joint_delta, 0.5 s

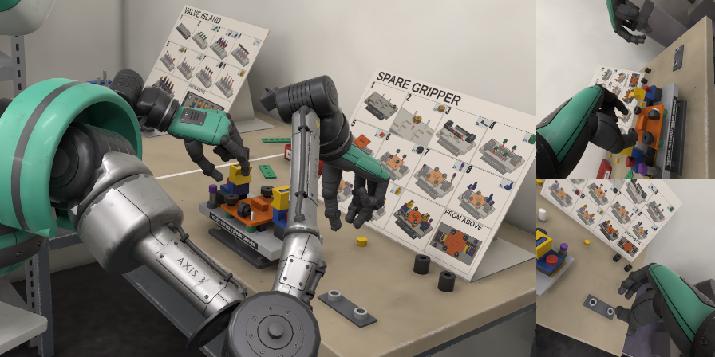R joints -16 58 53 136 55 -101 41, 364 -443 154, 0 0 -100, 87 -50 0, 19, tips 15 30 124, 24 64 125, 6 64 125, -10 40 66, -22 39 59. L joints 67 10 -63 106 41 -56 -5, 462 -203 144, 46 -28 -84, -9 93 -36, 21, tips 15 -22 124, 15 -72 125, 6 -43 74, -10 -40 66, -22 -39 60. Torso joints 228. Base. Camera -583 -725 593, 85 37 -36, 42 -91 6

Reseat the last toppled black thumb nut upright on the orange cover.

R500500500500500500500499t500500500i500500500m500501500r500500500l500500500 L459448537490423423690499t501500500i500500500m500500499r500500500l500500500 B500500500
